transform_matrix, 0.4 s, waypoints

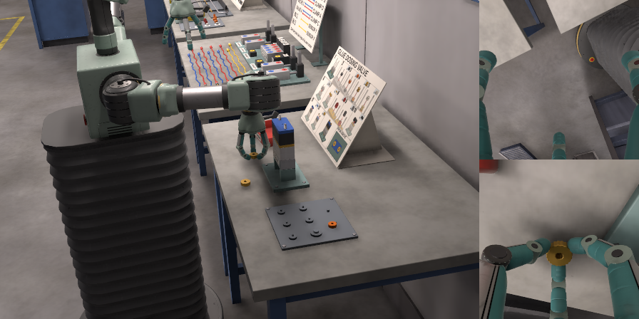R 426 -57 25, -1 0 -100, -24 -97 0, 23, tips 0 -20 146, 17 10 145, -17 9 145. L 305 337 323, 0 0 -100, 0 -100 0, 142, tips 0 82 147, 71 -41 147, -71 -41 147. Base. Camera 21 -1684 864, 19 87 -45, 97 -25 -7
right matrix: 0.970 -0.243 -0.008 0.426 -0.243 -0.970 0.000 -0.057 -0.007 0.002 -1.000 0.025; gripper: 0.023; thumb: 0.000 -0.020 0.146; index: 0.017 0.010 0.145; middle: -0.017 0.009 0.145
left matrix: 1.000 0.003 -0.001 0.305 0.003 -1.000 -0.003 0.337 -0.001 0.003 -1.000 0.323; gripper: 0.142; thumb: 0.000 0.082 0.147; index: 0.071 -0.041 0.147; middle: -0.071 -0.041 0.147
base: 0.000 0.000 0.000

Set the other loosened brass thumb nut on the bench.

right matrix: 0.969 -0.248 -0.002 0.425 -0.248 -0.969 0.003 -0.058 -0.003 -0.002 -1.000 0.015; gripper: 0.009; thumb: 0.000 -0.002 0.137; index: -0.005 -0.003 0.132; middle: 0.004 -0.003 0.133
left matrix: 1.000 0.003 -0.001 0.305 0.003 -1.000 -0.002 0.337 -0.001 0.002 -1.000 0.323
